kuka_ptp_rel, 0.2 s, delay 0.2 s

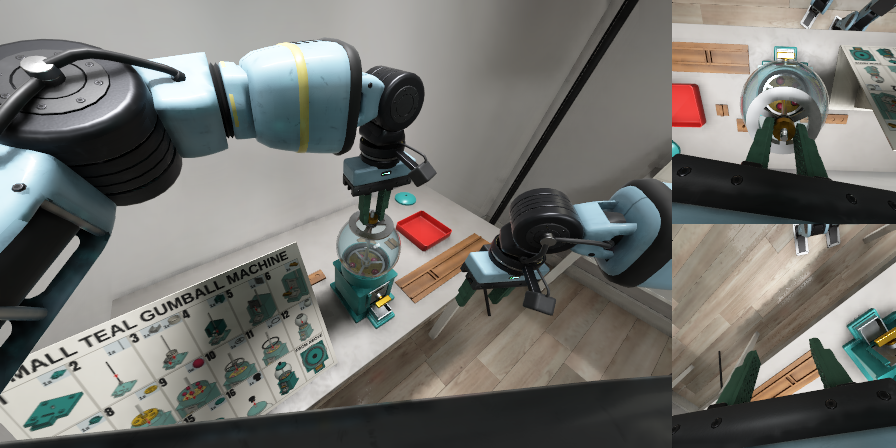R joints 119 71 -114 132 -90 81 -120, 327 -312 161, 0 0 -100, 0 100 0, 60. L joints 124 -9 -103 65 118 -85 86, 451 -106 289, 0 0 -100, -28 96 0, 24. Torso joints 503. Base. Camera 115 -7 575, 74 -6 -67, -8 -100 0

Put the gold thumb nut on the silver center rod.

R: PTP_REL {A1 0.17, A2 0.12, A3 0.13, A4 0.13, A5 0.06, A6 0.13, A7 0.02}
L: PTP_REL {A1 -0.32, A2 -0.14, A3 0.92, A4 -0.08, A5 -1.12, A6 -0.90, A7 -19.07}
L: GRIP(12.0)
